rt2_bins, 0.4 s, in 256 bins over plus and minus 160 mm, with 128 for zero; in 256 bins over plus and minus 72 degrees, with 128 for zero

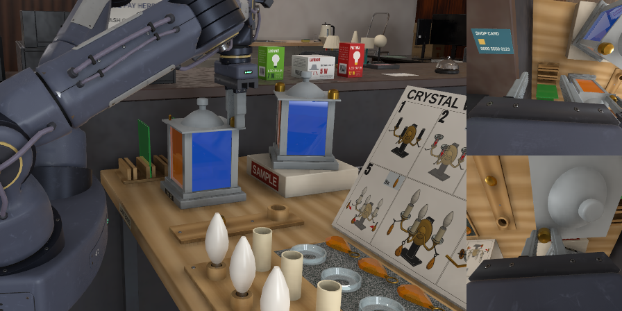R 431 216 175, 4 3 -100, -33 94 2, 24. L 470 507 281, 0 0 -100, 28 -96 0, 60. Base. Camera 289 -838 382, 13 96 -26, 99 -12 2

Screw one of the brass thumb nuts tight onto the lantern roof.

0 128 129 128 129 131 42 254 128 128 128 128 128 128 116 128 128 128
